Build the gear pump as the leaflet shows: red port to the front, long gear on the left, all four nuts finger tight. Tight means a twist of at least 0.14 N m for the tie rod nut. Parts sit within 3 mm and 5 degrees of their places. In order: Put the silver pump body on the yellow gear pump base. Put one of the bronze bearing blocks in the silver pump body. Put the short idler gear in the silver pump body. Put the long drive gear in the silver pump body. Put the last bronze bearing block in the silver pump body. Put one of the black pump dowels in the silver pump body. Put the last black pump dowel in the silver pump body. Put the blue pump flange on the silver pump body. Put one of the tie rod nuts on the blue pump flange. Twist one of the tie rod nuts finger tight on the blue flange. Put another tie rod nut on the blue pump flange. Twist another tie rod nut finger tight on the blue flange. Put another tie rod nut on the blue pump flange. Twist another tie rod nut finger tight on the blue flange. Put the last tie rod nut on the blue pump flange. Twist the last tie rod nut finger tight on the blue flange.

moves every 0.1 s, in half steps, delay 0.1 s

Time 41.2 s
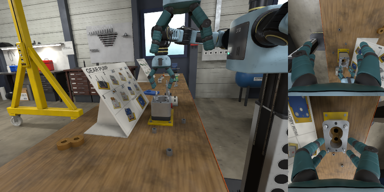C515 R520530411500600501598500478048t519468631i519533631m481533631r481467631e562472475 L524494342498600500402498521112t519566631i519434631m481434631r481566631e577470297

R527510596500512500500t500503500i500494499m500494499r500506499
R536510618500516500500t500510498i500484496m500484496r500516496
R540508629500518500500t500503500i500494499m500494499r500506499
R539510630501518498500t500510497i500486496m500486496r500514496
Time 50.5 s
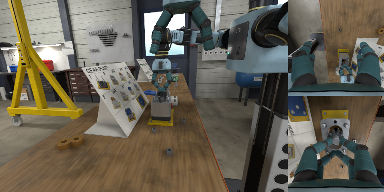C515 R520534409501600501598500478011t519487630i519514631m481504630r481495630e562473474 L524494342498600500402498521112t519566631i519434631m481434631r481566631e577470297

hold
R503498502
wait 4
R505496504
Rt500520491i500465478
hold
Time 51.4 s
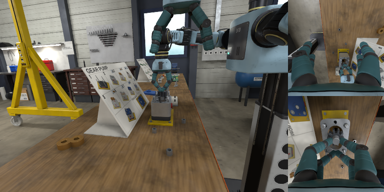C515 R520534409501600501598500478011t519487630i519514631m481504630r481495630e562473474 L524494342498600500402498521112t519566631i519434631m481434631r481566631e577470297

hold
R504500505500494497500
R502504507498490496500
R501504508
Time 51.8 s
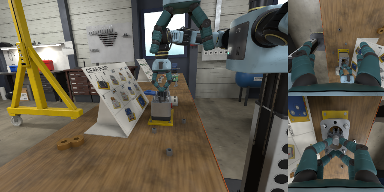C515 R521534410501600501598499479011t519486630i519513631m481504630r481495630e562473474 L524494342498600500402498521112t519566631i519434631m481434631r481566631e577470297

hold
hold
hold
hold
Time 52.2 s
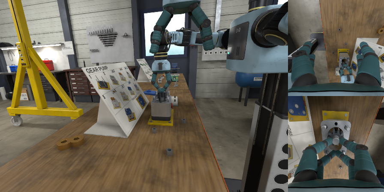C515 R520535410502600500598498483011t519486630i519513631m481504630r481495630e561474475 L524494342498600500402498521112t519566631i519434631m481434631r481566631e577470297

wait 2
R504504501
R504510501
R504514501
R504514501
hold
